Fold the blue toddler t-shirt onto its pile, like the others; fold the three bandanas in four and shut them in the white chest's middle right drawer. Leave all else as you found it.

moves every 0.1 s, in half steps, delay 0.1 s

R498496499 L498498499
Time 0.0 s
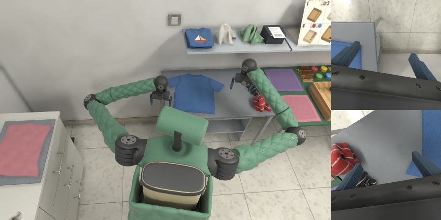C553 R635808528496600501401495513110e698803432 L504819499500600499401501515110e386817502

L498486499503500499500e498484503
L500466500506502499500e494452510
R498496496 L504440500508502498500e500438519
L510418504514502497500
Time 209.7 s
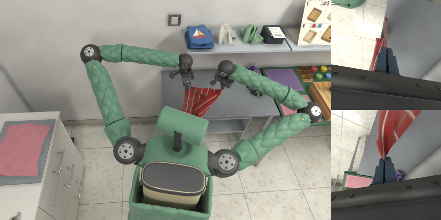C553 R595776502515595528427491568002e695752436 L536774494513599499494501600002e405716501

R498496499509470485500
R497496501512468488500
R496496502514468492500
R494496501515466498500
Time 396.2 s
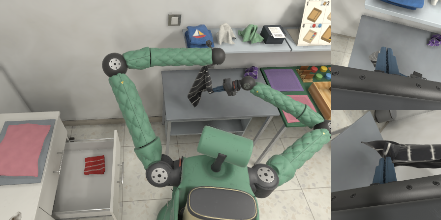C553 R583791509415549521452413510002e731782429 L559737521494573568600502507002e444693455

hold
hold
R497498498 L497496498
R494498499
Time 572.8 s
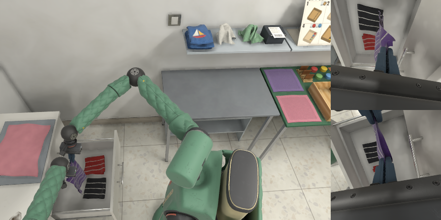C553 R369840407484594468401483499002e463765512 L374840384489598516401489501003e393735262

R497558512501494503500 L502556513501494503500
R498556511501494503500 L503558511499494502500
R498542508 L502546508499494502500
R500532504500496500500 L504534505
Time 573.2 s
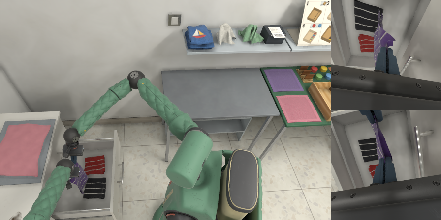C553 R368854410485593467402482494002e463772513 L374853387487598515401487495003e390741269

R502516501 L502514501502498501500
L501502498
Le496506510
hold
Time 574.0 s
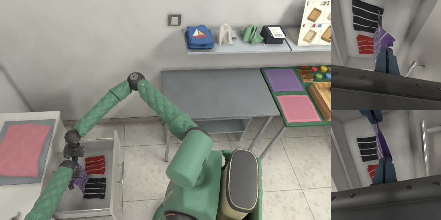C553 R368858411485593467402482492002e463775513 L374858388486598515401487494003e389743271

R500496493 L500496493
R498496492 L500496493
hold
L502498497
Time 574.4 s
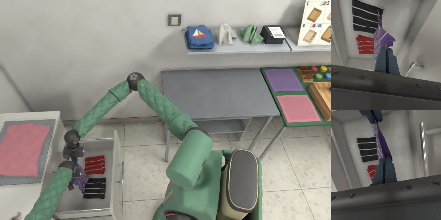C553 R367858410485593467402482492002e462775512 L374858387486598515401487494003e389743270

hold
hold
hold
hold
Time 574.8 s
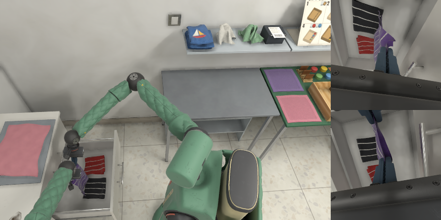C553 R367858410485593467402482492002e462775512 L374858387486598515401487494003e389743270

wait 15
R498504499 L496504500
R496514500 L491510499
R493522500 L491520499
R497526501502500501500 L496524500
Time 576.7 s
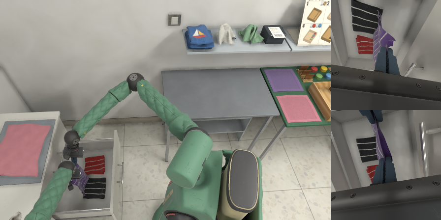C553 R366860410485593467402482492002e462776512 L373859387486598515401487494003e389744270

R509528501 L509526501501500498500
R522526502500502500500e498514499 L521524501
R529524502499502497500 L528524501502500497500
R531520500500500496500 L531520500500500496500e493524515
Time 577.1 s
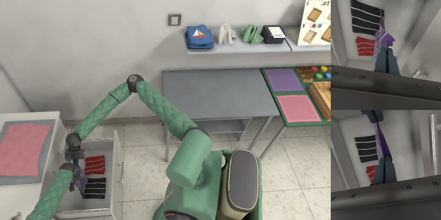C553 R368867411485593468402482493002e462778512 L374865388487598515401488494003e388748272

R531520500501498494500 L532520501500500496500e494518513
R532520501501500494500 L534518502500500496500
R534518502500500496500 L532518501500500496500
R532516501500500496500 L532518501500500496500
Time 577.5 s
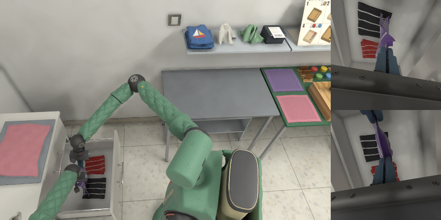C553 R374872411489594468401486493002e464780514 L380870388490598516401491493003e387751273

R532516501501500494500 L534520502501500494500
R532518501501500494500 L532520501501500494500
R532520501501500494500 L531520500501500494500
R531522500501500491500 L531520500501500491500e494526513
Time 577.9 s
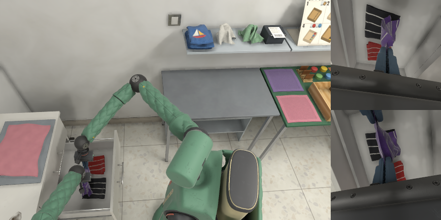C553 R381876412492595468401489493002e466781515 L387875389494599516400495493003e386754274

R531522500501500491500 L531520500501500491500
R531522500501498491500 L529522502501500491500
R529522502501498491500 L529524502501500491500
R529522502501500491500e493514493 L528522501501500491500
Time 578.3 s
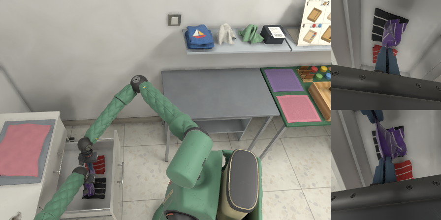C553 R388881412498595469400496492002e467784516 L393880389501599516400502493003e385758275

R529524502501500491500 L531524500502500489500
R528522501501500491500 L528522501501500491500
R528524501502500489500 L528524501501500491500
R528524501502500489500 L528524501502500489500
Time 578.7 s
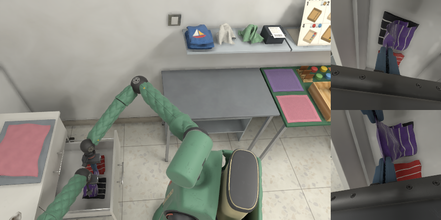C553 R394887413505595469400503492002e467786516 L399885390507598517401509493003e385764276

R526524500502500489500 L526524500502500489500e497536505
R526524500502500489500 L526524500502500489500
R528526501500500488500 L526526500502500489500
R525524501502500489500e493516493 L524526499501500491500
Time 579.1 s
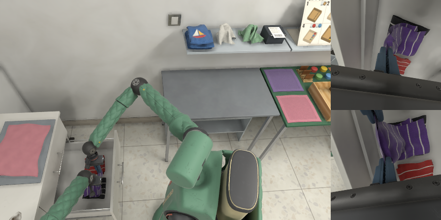C553 R399893413513595470401511493002e467789516 L405891390515597518402517494003e384770276

R521520501501500491500e491512492 L522522499501500491500
R513514498501500494500 L516514501501500494500
hold
R503498499
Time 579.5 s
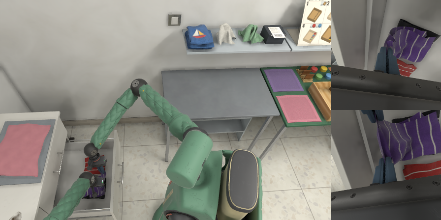C553 R404898413519594470402517493002e466791515 L409895390521596518403523494003e384776276

R503496499 L501496498500500500500
hold
hold
hold
